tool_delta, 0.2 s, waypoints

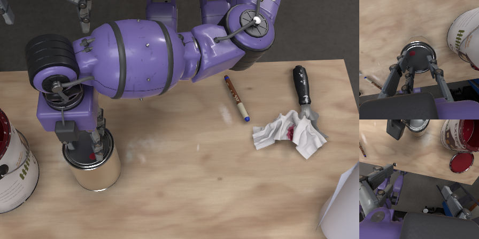R -244 622 564, 0 100 0, -100 0 -4, 128. L -188 772 388, 1 100 0, -100 1 -4, 43. Camera 1776, 0 87 49, 100 0 0

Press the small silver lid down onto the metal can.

R501501501500500500500 L500501514499500500499
